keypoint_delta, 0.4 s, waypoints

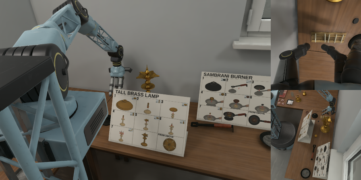R -163 694 1241, -1 100 -1, -22 -1 -98, 36, tips 0 -31 176, 30 122 159, 0 28 178, -30 123 158. Camera 805, -4 50 86, 100 7 0

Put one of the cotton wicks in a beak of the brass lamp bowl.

R500528499494500480504500520t500511500i500503497m500489500r500503498
